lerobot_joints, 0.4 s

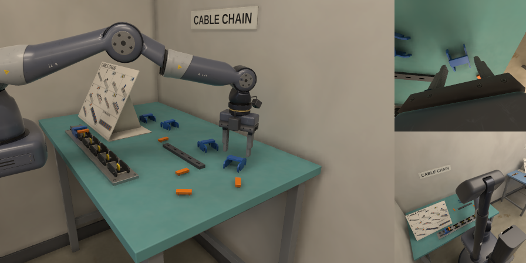R joints 27 83 19 0 79 -51, 663 -313 61, -1 1 -100, 39 -92 -1, 66. Torso joints 538. Base. Camera 64 -901 414, 57 75 -33, 80 -60 1
{"j1.pos": 27.4, "j2.pos": 83.3, "j3.pos": 18.7, "j4.pos": 0.0, "j5.pos": 78.6, "j6.pos": -50.5, "grip.pos": 60, "t1.pos": 537.6, "forward.pos": 0.0, "left.pos": 0.0, "turn_left.pos": 0.0}

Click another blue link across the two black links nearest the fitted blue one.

{"j1.pos": 27.4, "j2.pos": 83.3, "j3.pos": 19.1, "j4.pos": 0.0, "j5.pos": 77.9, "j6.pos": -50.5, "grip.pos": 60, "t1.pos": 537.5, "forward.pos": 0.2, "left.pos": -0.1, "turn_left.pos": 0.0}
